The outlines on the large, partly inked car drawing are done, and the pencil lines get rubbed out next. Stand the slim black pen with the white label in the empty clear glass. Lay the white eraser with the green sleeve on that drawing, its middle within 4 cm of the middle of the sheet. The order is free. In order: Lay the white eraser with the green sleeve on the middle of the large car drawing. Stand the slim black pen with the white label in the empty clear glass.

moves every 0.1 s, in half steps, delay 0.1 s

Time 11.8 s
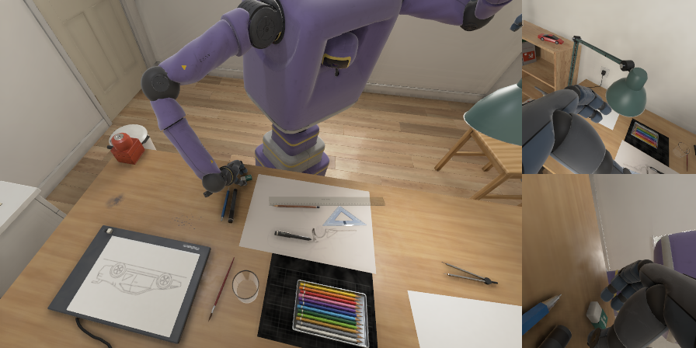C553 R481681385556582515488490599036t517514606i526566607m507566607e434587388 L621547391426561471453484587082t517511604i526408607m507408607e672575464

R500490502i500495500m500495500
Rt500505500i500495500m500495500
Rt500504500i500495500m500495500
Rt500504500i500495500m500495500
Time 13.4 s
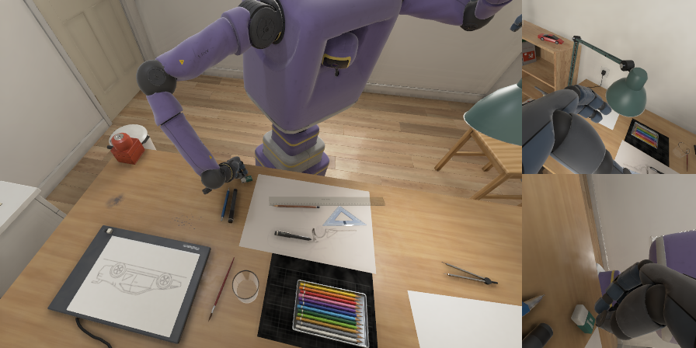C553 R482675384556582515488490599000t517535605i526545606m507545606e433582388 L621547391426561471453484587082t517511604i526408607m507408607e672575464

R500472502
R500486502t501510496
hold
hold
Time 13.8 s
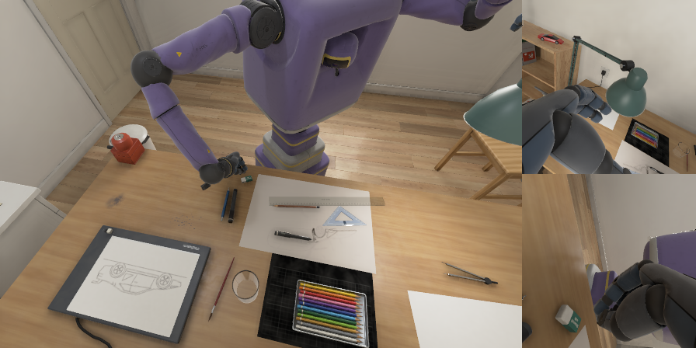C553 R481670385556582515488490599000t517537605i526543606m507543606e432577387 L621547391426561471453484587082t517511604i526408607m507408607e672575464

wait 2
Rm500497499
R502498502t501502499i500500499m500503500
R503502504t500488501i500513501m500510501
R503504504t500479501i500519501m500521501
R503504504t500479501i500520501m500518501
R505504503m500513500
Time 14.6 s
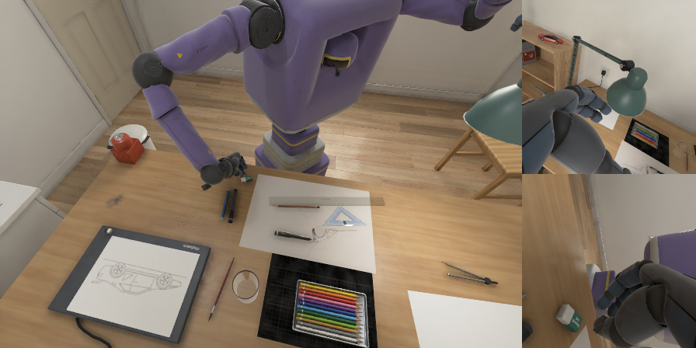C553 R482671385556582515488490599017t517524606i526557607m507557607e432578387 L621547391426561471453484587082t517511604i526408607m507408607e672575464

R505506503500502500500
R505506503
R503506504
R505506503
